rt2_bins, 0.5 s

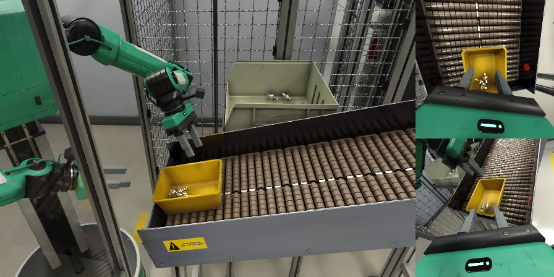R 415 164 1024, 22 90 -37, 95 -28 -12, 41. L 454 377 1036, 44 14 -88, 47 -88 10, 50. Camera 1041 -60 1568, -63 53 -56, 65 76 -2

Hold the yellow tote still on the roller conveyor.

0 133 148 84 106 138 65 161 102 89 95 137 155 161 138
